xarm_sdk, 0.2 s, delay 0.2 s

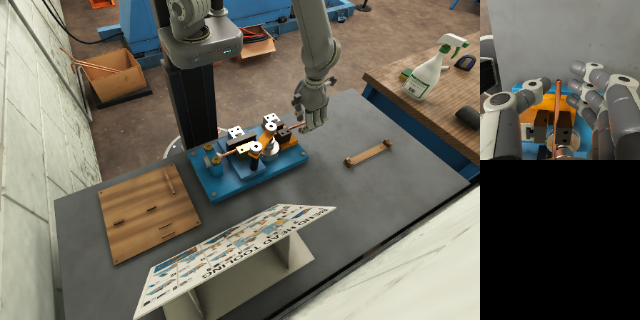R 512 238 92, 0 10 -100, 100 2 0, 25, tips 0 -26 175, 30 22 178, 0 23 178, -30 22 178. Base. Camera 967 -287 729, -51 29 -81, 47 88 2
arm.set_servo_cartesian([512.4, 237.8, 92.5, -179.8, -5.6, 91.2])
arm.set_gripper_position(139)
arm.move_thumb(0.0, -25.6, 175.4)
arm.move_index(30.3, 21.8, 177.8)
arm.move_middle(0.0, 22.7, 178.3)
arm.move_ring(-30.3, 21.9, 177.7)
base.move(0.0, 0.0, 0.0)

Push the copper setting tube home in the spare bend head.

arm.set_servo_cartesian([533.8, 262.6, 89.3, -179.9, -5.6, 91.1])
arm.set_gripper_position(171)
arm.move_thumb(0.0, -27.9, 175.3)
arm.move_index(30.3, 25.5, 178.3)
arm.move_middle(0.0, 25.9, 178.6)
arm.move_ring(-30.3, 25.5, 178.0)
